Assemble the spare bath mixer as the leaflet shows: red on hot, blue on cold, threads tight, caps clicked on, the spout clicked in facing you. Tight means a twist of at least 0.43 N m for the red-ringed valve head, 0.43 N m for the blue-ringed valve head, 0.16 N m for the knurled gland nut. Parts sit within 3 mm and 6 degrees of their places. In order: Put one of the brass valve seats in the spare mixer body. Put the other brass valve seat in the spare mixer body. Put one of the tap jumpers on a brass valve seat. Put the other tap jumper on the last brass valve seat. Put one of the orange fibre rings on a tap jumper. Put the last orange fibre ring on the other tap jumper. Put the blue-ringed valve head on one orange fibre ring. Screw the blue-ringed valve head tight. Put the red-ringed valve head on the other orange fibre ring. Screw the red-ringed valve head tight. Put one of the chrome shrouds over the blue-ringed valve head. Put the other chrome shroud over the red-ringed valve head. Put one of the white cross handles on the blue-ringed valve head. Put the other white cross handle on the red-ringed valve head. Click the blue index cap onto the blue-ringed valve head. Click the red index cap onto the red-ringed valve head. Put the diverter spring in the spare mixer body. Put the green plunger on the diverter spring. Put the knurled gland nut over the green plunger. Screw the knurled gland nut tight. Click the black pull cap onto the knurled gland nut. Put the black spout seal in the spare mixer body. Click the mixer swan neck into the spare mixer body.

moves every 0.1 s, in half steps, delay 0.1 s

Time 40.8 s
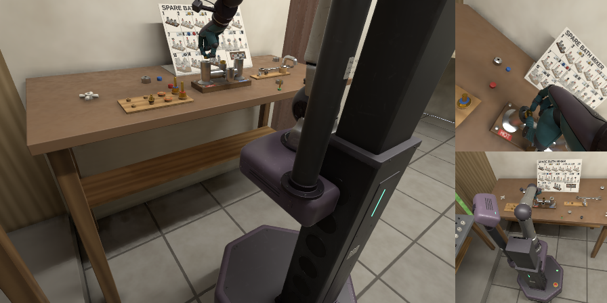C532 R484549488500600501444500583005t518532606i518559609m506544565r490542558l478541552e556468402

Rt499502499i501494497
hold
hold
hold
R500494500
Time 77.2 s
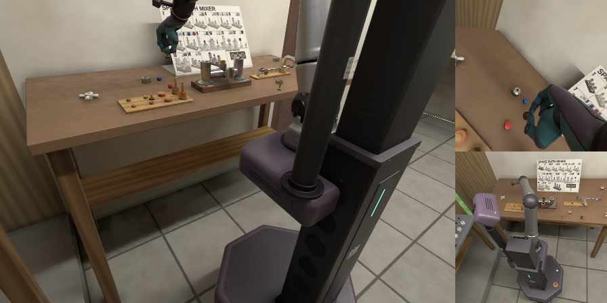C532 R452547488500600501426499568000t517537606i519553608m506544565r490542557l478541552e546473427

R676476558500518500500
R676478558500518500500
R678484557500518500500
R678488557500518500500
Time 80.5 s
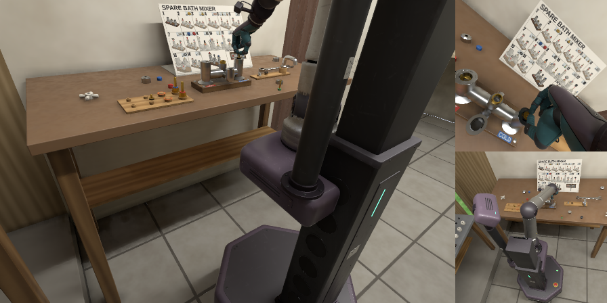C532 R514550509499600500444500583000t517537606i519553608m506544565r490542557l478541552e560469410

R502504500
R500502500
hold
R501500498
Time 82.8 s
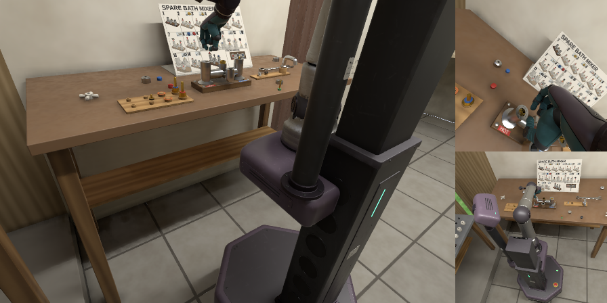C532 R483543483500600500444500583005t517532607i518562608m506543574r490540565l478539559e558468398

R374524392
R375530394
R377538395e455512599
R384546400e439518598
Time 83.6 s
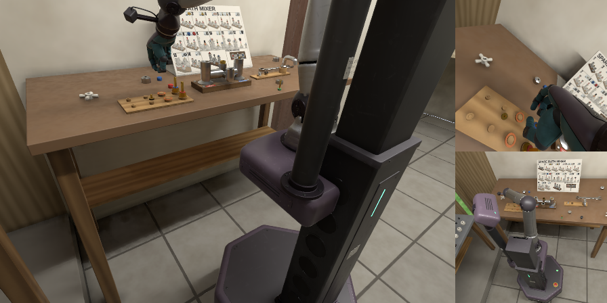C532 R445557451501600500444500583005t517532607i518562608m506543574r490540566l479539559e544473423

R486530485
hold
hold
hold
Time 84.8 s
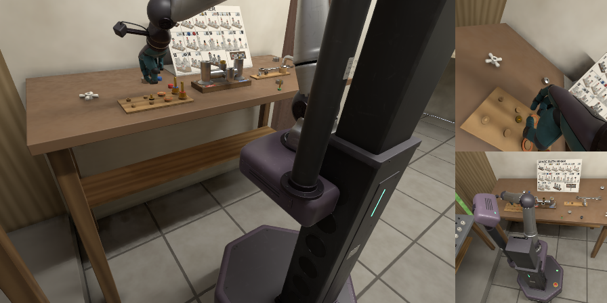C532 R442562448500600500444500583005t517532607i518562608m506543574r490540566l479539559e541474424

hold
R504514499
R506530499
R506544499
R504548499
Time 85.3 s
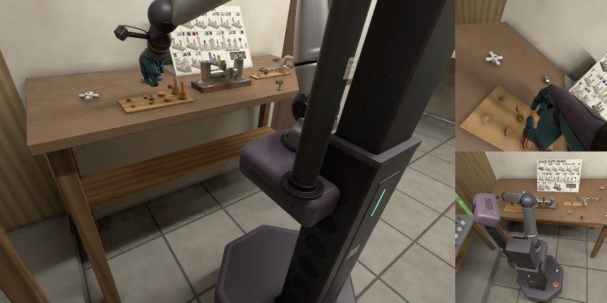C532 R442566448500600500444500583005t517532607i518562608m506543574r490540566l479539559e540474425

R503540497
R502530500
R504516499
hold
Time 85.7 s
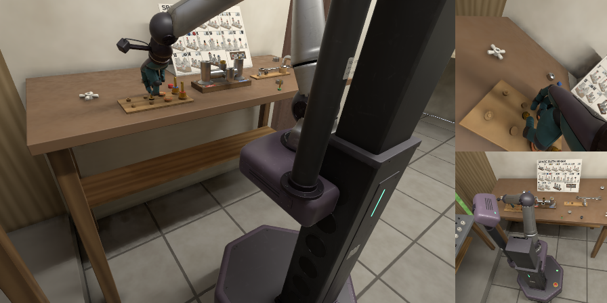C532 R442572448500600500444500583005t517532607i518562608m506543574r490540566l479539559e537475426

hold
R502498500
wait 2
Rt500505500i500495500
hold
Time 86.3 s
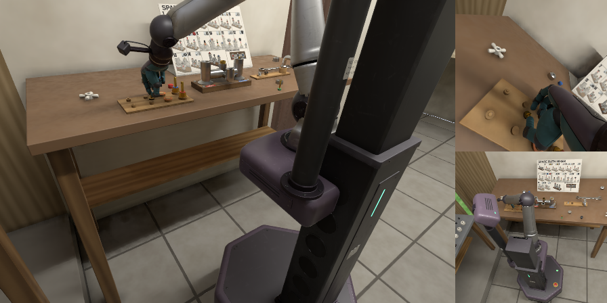C532 R442573448500600500444500583005t517532607i518562608m506543574r490540566l479539559e537475427

Ri500494500
Ri501494500
Ri501494500
Rt500497499i500499499
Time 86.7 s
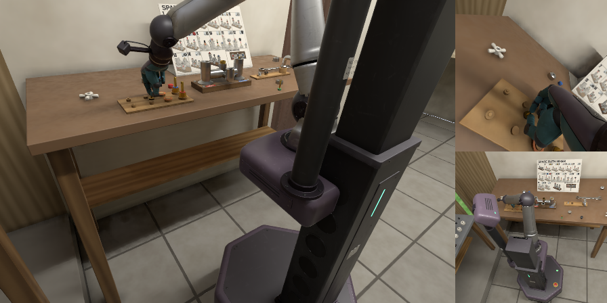C532 R442573448500600500444500583000t517537607i519555609m506543574r490540566l479539559e537475427

Rt500500499i500498498m500501499r500500499l500500499
Rt501502498i501497497m500500497r500500497l500500497
Rt501504498i501496498
Rm500500497r500500497
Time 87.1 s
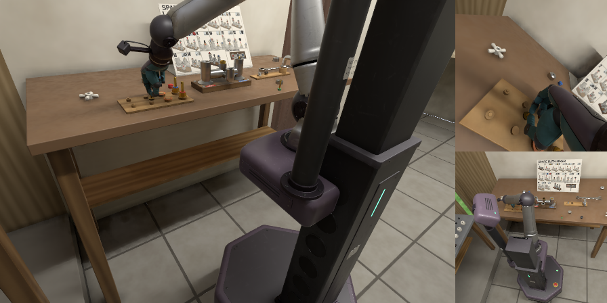C532 R442573448500600500444500583000t517536606i519553607m506543572r490540564l479539558e537475427

Rt500503499m500500497r500500497l501501498
Rm500500497l501501498
R502492500m500500497r500500497l500501498
R502484500i500496499m500500497l500500498
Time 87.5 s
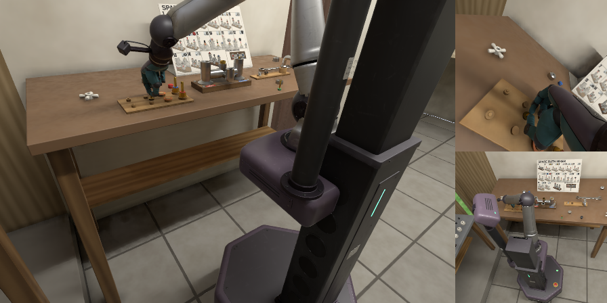C532 R442573448500600500444500583000t518536606i519552607m506543569r490540561l479540555e537475427

R505470503
R509458504t501504498m500501498r500501498l500501498
R515446511
R523436519e541486482
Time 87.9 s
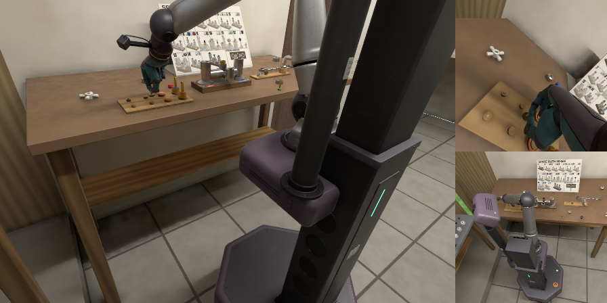C532 R443568448500600500443500583000t518536606i519552608m506544565r490541558l478541552e540474425

R536428533t500505498i501496497m500500499r500502499
R550422546
R565422559
R578422572
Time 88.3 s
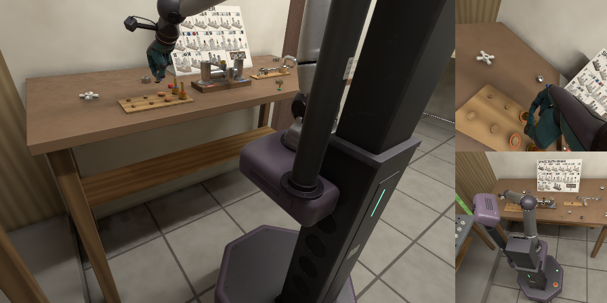C532 R448558454500600500444500583000t517536606i519552608m507544565r490543557l478542552e546472421

R592428585
R603434597
R608442604
R613454607
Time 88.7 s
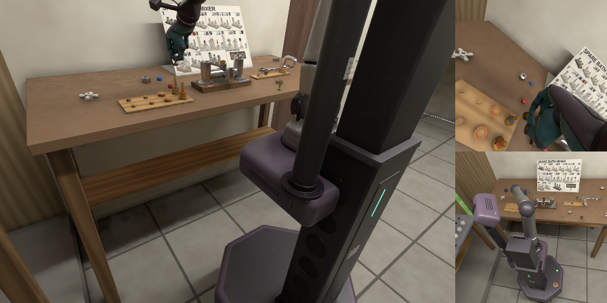C532 R462547467500600500444500583000t517536606i519552608m507544565r490543557l478542552e556469410

R608466602
R597480592502500500500
R576496573
R555512551
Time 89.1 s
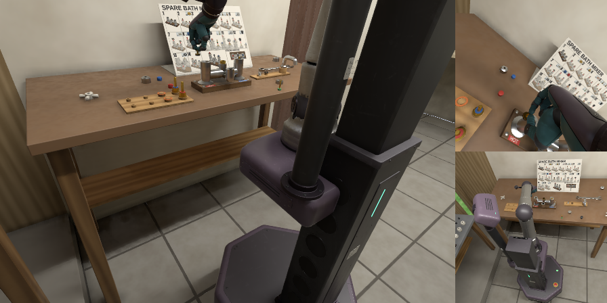C532 R478543483500600500444500583000t517536606i519552608m507544565r490543557l478542552e558468403

R533516529
hold
hold
R504498501
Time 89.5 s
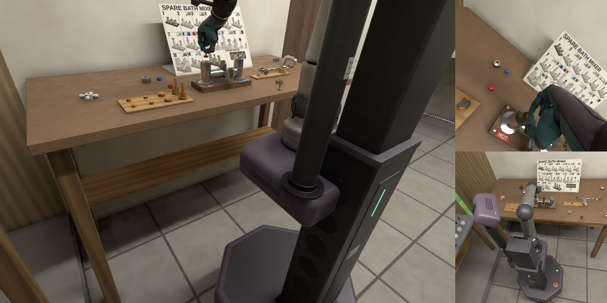C532 R484546488500600500444500583000t517536606i519552608m507544565r490543557l478542552e559468404

hold
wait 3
R500496500
R500500500
R500504500
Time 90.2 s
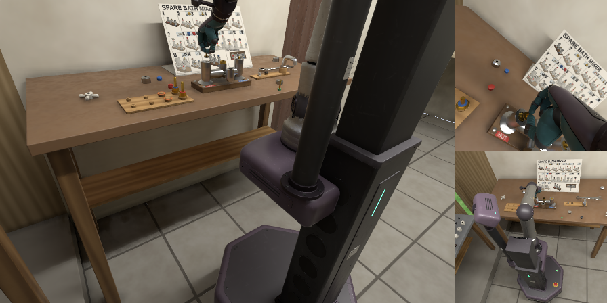C532 R484546488500600501444500583000t517536606i519552608m507544565r490543557l478542552e559468404

R500506500
R502508500
R502508500
R502508500
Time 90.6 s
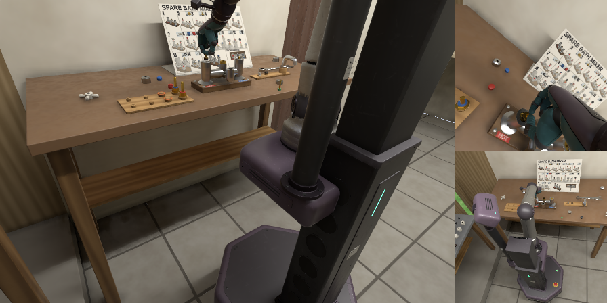C532 R483548488500600501444500583000t517536606i519552608m507544565r490543557l478542552e559468405

R502508500
R502508500
R502508500
R502508500
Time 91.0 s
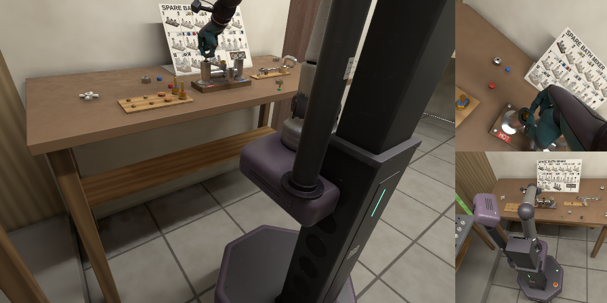C532 R483550489500600501444500583000t517536606i519552608m507544565r490543557l478542552e559468406

R502508500
R502506500
R502504500
R502502500
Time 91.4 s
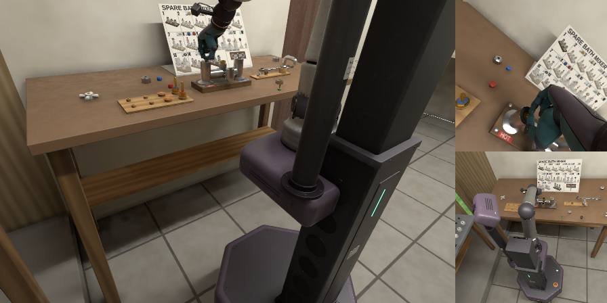C532 R483552489500600501444500583000t517536606i519552608m507544565r490543557l478542552e559469407

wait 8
Rt501503499i501497499
Rt500501500i500499500
Rt500499500i500501500
Rt500496500i499504500
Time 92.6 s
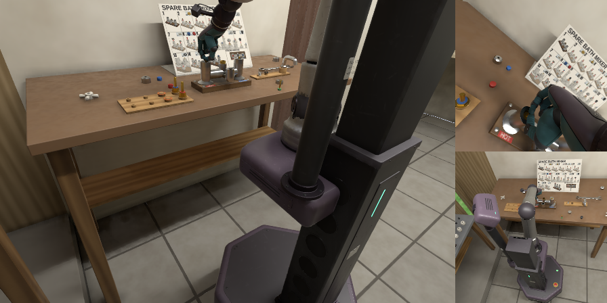C532 R483552489500600501444500583000t517536606i519552608m506544565r490543557l478542552e559469407

R502496500t500494501i499507500m500500501
Rt499483501i497521500m500499505r500498503l500499503
Rt499487501m500500506r500498504
Rm500500506r500497504l500498505
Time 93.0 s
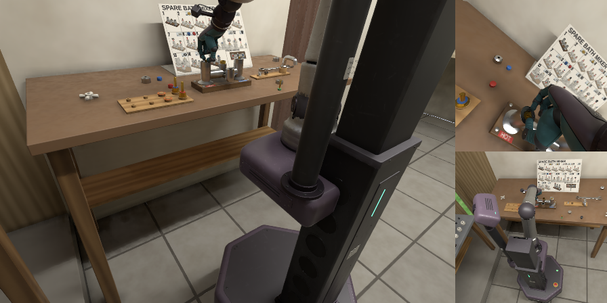C532 R483553489500600501444500583014t517525607i517566608m507543567r490542559l478541554e559469407

Rt500498499i500504500m500500505r500498503
Rr500499503l501499503
hold
Rm500500501r500500502l501500502
R501490498r500500502
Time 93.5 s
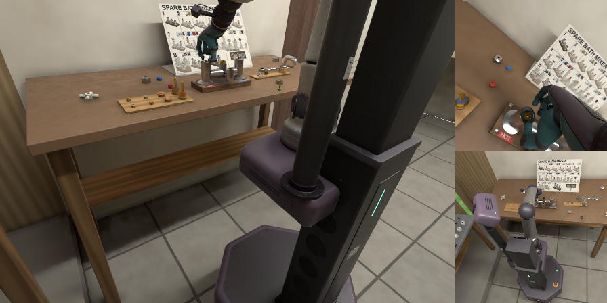C532 R483552489500600501444500583023t517521606i517574608m506543574r490539564l479539558e559469407

R499478494500498500500l500500501
R489462486500494500500r500501501
R461454466500482500500
R433458440500468500500
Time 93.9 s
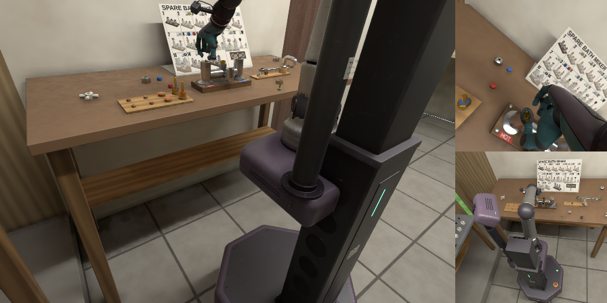C532 R482549488500600501442500582023t517521606i517574608m506543574r491540565l479539559e559468406

R400478413498452500500
R381500394498444500500
R373526388498440500500
R376546391499442502500
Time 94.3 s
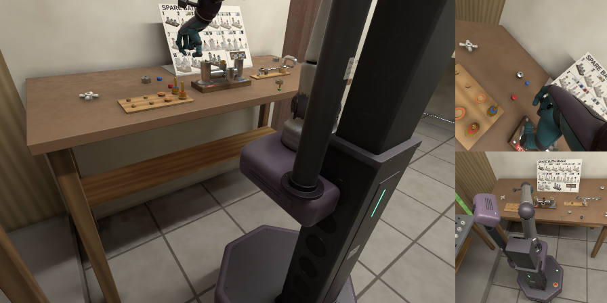C532 R467547474501600500424500565023t517521606i517574608m506543574r491540566l479539559e558469407

R395566403499450502500
R416574423499460502500
R447572447500474502500
R470558470500484502500
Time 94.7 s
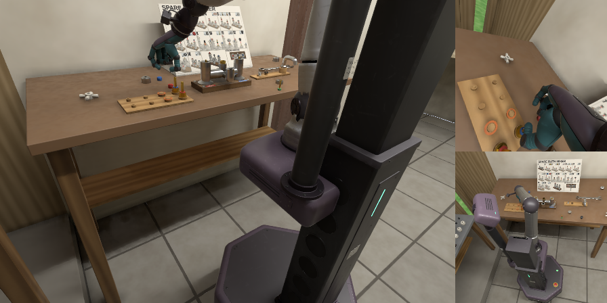C532 R450558460500600500410501543023t517521606i517574608m506543574r491540566l479539560e554471420

R488536484
hold
hold
R502498500
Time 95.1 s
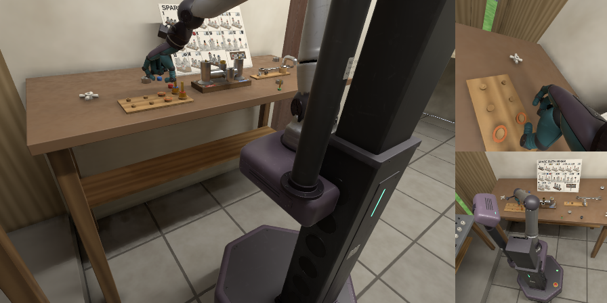C532 R447564457500600500408500538023t517521606i517574608m506543574r491540566l479539560e550472425

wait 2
R502514501
R505530503
R505546503
R504548501
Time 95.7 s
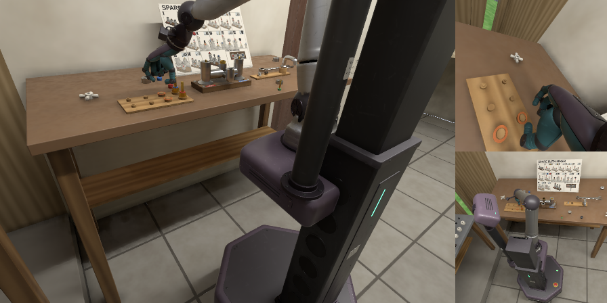C532 R447566457500600500408500538023t517521606i517574608m506543574r491540566l479539560e549473426

R502542500
R502530500
R502516500
hold
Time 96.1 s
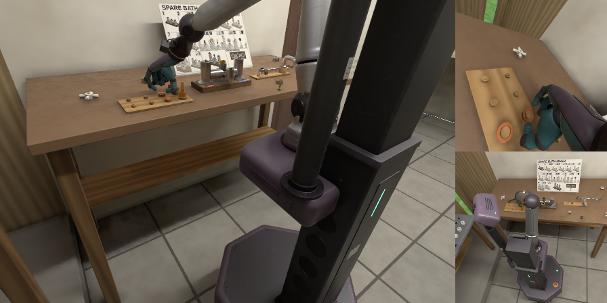C532 R448573458500600500407500538023t517521606i517574608m506543574r491540566l479539560e546474428

R504500499
hold
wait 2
Rt500505500i500495500
hold
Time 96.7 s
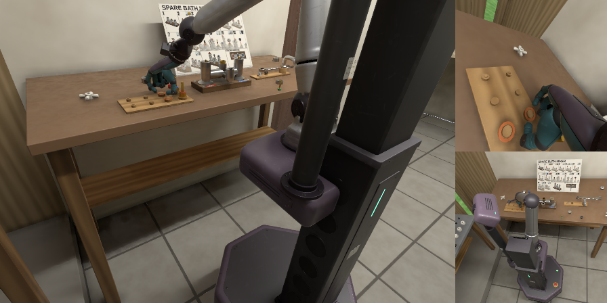C532 R448575458500600500408500538023t517521606i517574608m506543574r491540566l479539560e546474428

Ri500495500
Ri501495500
Ri501495500
Rt500497500i501495500
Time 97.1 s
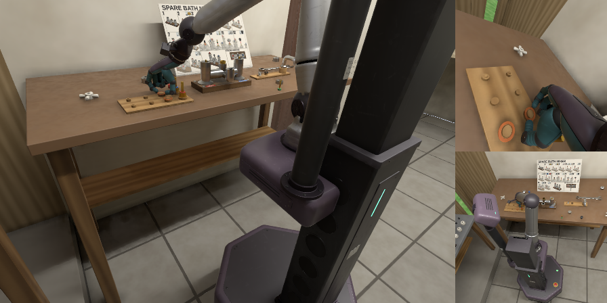C532 R448575458500600500408500538015t517525606i517568608m506543574r491540566l479539560e546474428

Rt500496500i500495500
Rt501500500i500499500
Rt500504499i500498498m500500498r499500499l500500499
Rt500505499m500500497r500500497l500500497
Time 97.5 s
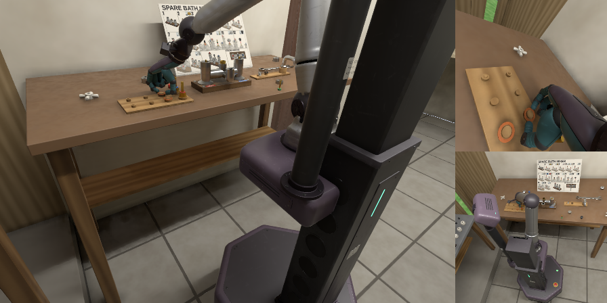C532 R448574458500600500408500538015t517523606i518564608m507543574r491540566l479539560e546474428

Ri500497498m500500497r500500497
Rm500500497r500500497
Rm500500497r500500497l501501498
Rt500502499m500500497l501501498
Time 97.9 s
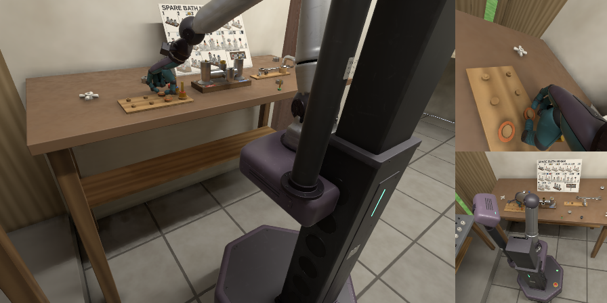C532 R448574458500600500408500538012t517527606i518564607m507543571r490540562l479539557e546474428

Rm500500497r500501498l500501498
hold
R502492500
R502484500
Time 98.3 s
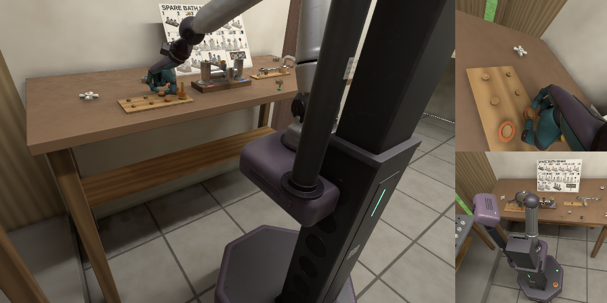C532 R448574458500600500408500538012t517527606i518565607m507544567r490541560l479540554e546474428

R499470504500502500500e511500504
R498456511e515498503
R499440521
R503428530500504500500
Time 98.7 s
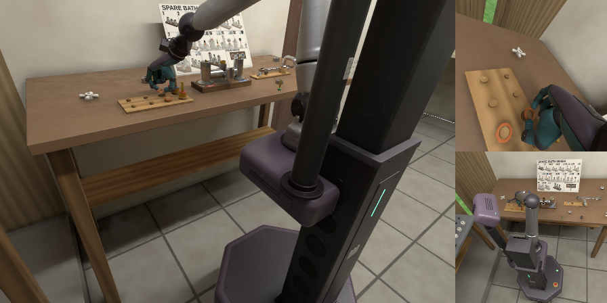C532 R447571458500600500408500539012t517527606i518565607m507543567r490541560l478540554e547474428

R513416540500506500500
R530408550500510500500
R552406564500516500500
R575408577500520500500
